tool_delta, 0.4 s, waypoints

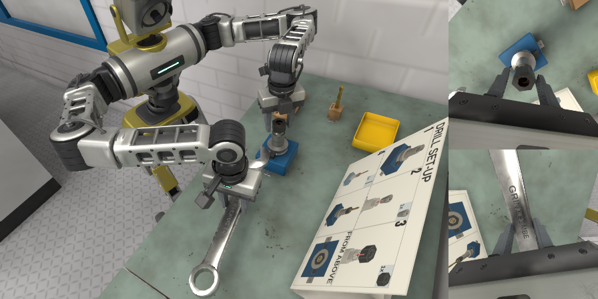R -27 563 338, 0 100 -1, -93 0 37, 37. L 104 561 590, 0 100 0, 98 0 19, 51. Base. Camera 713, -7 74 67, 100 9 0

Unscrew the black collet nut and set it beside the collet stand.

R499500498500499501490 L501501499500500509475 B500500500
